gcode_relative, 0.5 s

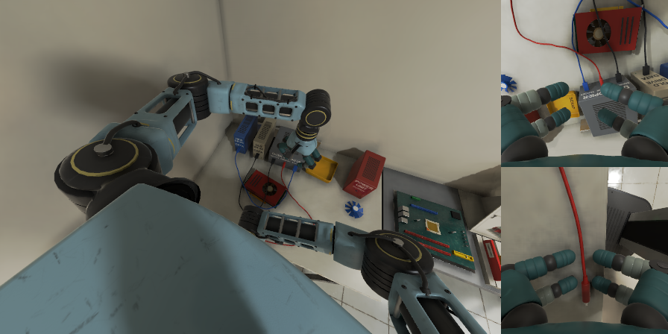R 208 82 -4, 4 -17 -98, -96 -28 1, 17, tips 19 -17 108, 19 17 108, -19 16 108, -19 -16 108. L 460 139 201, 0 0 -100, 0 100 0, 33, tips 19 25 109, 19 -24 109, -19 -25 109, -19 25 109. Base. Head 40 58. Camera 106 46 689, 40 34 -85, 64 -77 0

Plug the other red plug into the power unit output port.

T1 G91 G1 X0.0 Y-0.4 Z-0.2 A0.0 B0.0 C0.0 S17.0
T1 M100 (thumb) 0.0 0.2 1.0
T1 M100 (index) 0.0 1.1 1.2
T1 M100 (middle) 0.0 2.1 2.4
T1 M100 (ring) 0.0 -2.5 2.4
T2 G91 G1 X0.1 Y-0.1 Z0.0
